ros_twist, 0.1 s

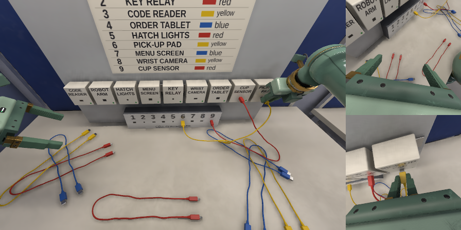R 553 -395 196, 50 0 -87, -2 -100 -1, 16. L 424 316 216, 29 -57 -77, -89 -45 0, 110. Base. Head -3 44. Camera 170 -4 503, 72 -4 -70, -5 -100 0

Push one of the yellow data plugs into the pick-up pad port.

right_twist: {linear: {x: 0.000, y: 0.000, z: 0.000}, angular: {x: 0.00, y: 0.00, z: 0.00}}
right_gripper: {position: 0.000}
left_twist: {linear: {x: 0.000, y: 0.000, z: 0.000}, angular: {x: 0.00, y: 0.00, z: 0.00}}
left_gripper: {position: 0.110}
cmd_vel: {linear: {x: 0.000, y: 0.000}, angular: {z: 0.00}}
head: {pan: 0.00, tilt: 0.00}
